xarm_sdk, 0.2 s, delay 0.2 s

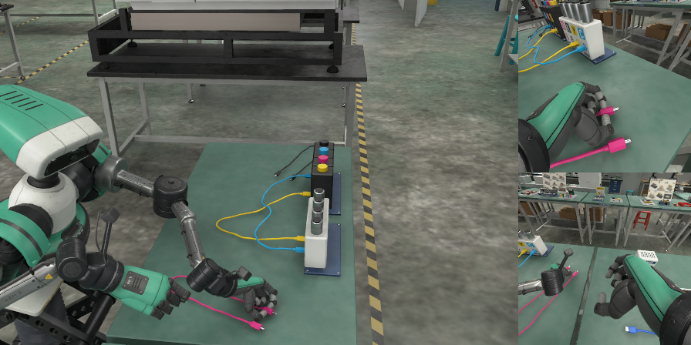R 491 -294 1045, 11 53 -84, 98 -21 0, 19, tips 17 23 106, 17 71 107, 6 44 74, -10 41 66, -22 39 60. L 661 -83 815, 47 -18 -87, -36 -93 0, 2, tips 19 -33 105, 22 -57 106, 6 -44 72, -10 -40 64, -21 -39 57. Base. Camera 795 -1056 1754, -13 87 -48, 99 13 -3
right.set_servo_cartesian([490.5, -293.7, 1045.4, -179.9, -32.9, 77.8])
right.set_gripper_position(167)
right.move_thumb(16.8, 23.4, 106.5)
right.move_index(16.9, 70.6, 107.3)
right.move_middle(5.8, 44.0, 74.3)
right.move_ring(-9.8, 40.5, 66.0)
right.move_little(-21.6, 38.9, 60.0)
left.set_servo_cartesian([660.9, -83.0, 814.7, 179.9, -30.0, -21.1])
left.set_gripper_position(20)
left.move_thumb(18.9, -33.1, 104.8)
left.move_index(22.4, -57.0, 106.1)
left.move_middle(6.3, -43.8, 71.7)
left.move_ring(-9.6, -40.0, 64.2)
left.move_little(-21.1, -39.3, 57.2)
base.move(0.0, 0.0, 0.0)

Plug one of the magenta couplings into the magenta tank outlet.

right.set_servo_cartesian([491.5, -293.8, 1045.4, -179.8, -32.9, 77.8])
right.move_thumb(17.5, 23.6, 106.0)
right.move_index(17.2, 70.7, 107.5)
right.move_middle(5.7, 44.0, 74.4)
right.move_little(-21.4, 38.9, 60.1)
left.set_servo_cartesian([661.7, -83.1, 810.6, 179.9, -29.9, -21.1])
left.set_gripper_position(0)
left.move_thumb(19.8, -51.3, 95.9)
left.move_index(21.8, -40.8, 97.0)
left.move_middle(6.3, -43.8, 66.9)
left.move_ring(-9.6, -39.9, 59.6)
left.move_little(-20.0, -39.8, 54.6)
base.move(0.0, -0.1, 0.0)
